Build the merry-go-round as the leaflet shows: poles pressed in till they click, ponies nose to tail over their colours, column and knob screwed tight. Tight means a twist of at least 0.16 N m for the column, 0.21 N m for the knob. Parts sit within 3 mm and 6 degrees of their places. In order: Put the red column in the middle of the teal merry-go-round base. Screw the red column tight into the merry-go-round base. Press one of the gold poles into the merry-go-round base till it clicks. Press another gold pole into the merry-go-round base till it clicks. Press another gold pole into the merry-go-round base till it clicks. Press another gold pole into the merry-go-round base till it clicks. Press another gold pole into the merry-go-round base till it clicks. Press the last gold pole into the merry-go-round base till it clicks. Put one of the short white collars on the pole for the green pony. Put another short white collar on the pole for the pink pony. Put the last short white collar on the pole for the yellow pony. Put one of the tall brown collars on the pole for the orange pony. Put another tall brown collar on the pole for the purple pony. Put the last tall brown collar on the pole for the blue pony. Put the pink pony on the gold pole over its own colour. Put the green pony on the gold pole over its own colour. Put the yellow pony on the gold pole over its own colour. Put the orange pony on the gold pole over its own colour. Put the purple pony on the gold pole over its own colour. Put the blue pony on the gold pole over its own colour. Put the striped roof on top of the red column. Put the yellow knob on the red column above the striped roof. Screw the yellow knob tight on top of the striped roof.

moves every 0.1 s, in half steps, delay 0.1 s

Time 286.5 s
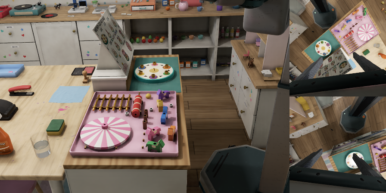C529 R587592691500600500446500416128e646562740 L485566617500600500446500416128e492534540

hold
R484504480500498500460e479486498 L502520484500484500460e499496479
R463510458500496500460e456468494 L502544468500468500460e500494450
R441516432500494500460e427450489 L503572445500448500460e498508425
R423520413500492500461e404438480 L501592431501432499460
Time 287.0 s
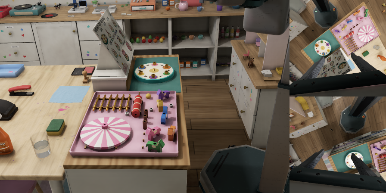C529 R586593690500600500447500415114e644559739 L486567616500600500450500414111e492534537

R410524401500492500500e386430470 L498606422501422499465
R403526397501490501500e378436461 L497612421500418500500
R401528395500490503500e367466446 L498612422500416500500
R406528394500490503500 L502610424500416500500
R410526392499490501500 L502608424500416500500
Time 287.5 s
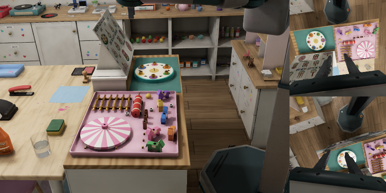C529 R567598670501600500452501412060e621547733 L485590601500600500503500400052e492542519

R410526392499490501500 L504610422500416500500
R409528394499492501500e382516421 L502614421500416500500
R407530395500492503500e389514417 L502618421500416500500
R407532395500490503500 L504618419500416500500
R406528397500490503500 L505616421500416500500
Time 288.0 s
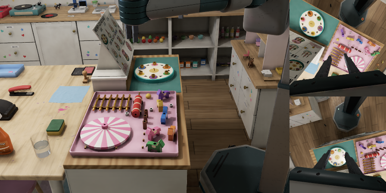C529 R550604651501600500457500410060e596549718 L485610587500600500553500415052e496553502

R406530397500490503500 L505614421500418500500
R406530397500490503500 L504614425501420501500
R406530397499490501500 L505618429501426501500e533538442
R407530401499490501500 L508622438500434500500e528536454
R418526413 L510628449500446500500
